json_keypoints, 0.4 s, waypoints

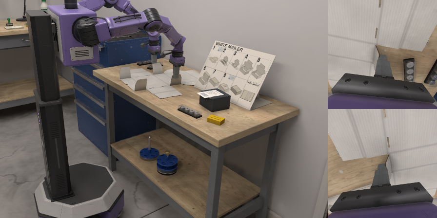R 604 -82 68, 0 5 -100, -1 100 5, 0. L 602 210 67, 0 -5 -100, -1 100 -5, 0. Base. Camera -316 -1701 670, 42 81 -40, 89 -45 2
{"right": {"points": [604.1, -87.8, 187.9, 603.9, -91.7, 67.6, 603.8, -71.7, 68.6]}, "left": {"points": [601.6, 215.4, 187.0, 601.9, 219.8, 66.7, 602.0, 199.8, 67.6]}, "base": [0.0, 0.0, 0.000]}

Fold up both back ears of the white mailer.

{"right": {"points": [603.8, -38.1, 174.1, 604.4, -31.0, 53.9, 604.3, -11.2, 56.7]}, "left": {"points": [602.1, 167.1, 173.6, 602.6, 160.2, 53.3, 602.8, 140.4, 56.1]}}
